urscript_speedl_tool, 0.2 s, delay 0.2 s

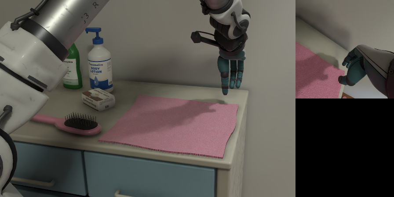R 201 401 1033, -1 100 -1, 32 1 95, 34, tips 15 23 124, 21 71 125, 4 72 125, -12 72 122. Camera 1305, -1 38 92, 100 4 0

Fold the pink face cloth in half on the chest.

speedl(in_tool([-0.010, 0.003, 0.006, 0.00, 0.00, 0.00]), a=5)
rq_move(164)
set_thumb([0.000, 0.000, 0.000])
set_index([0.000, 0.000, 0.000])
set_middle([0.000, 0.000, 0.000])
set_ring([0.000, 0.000, 0.000])
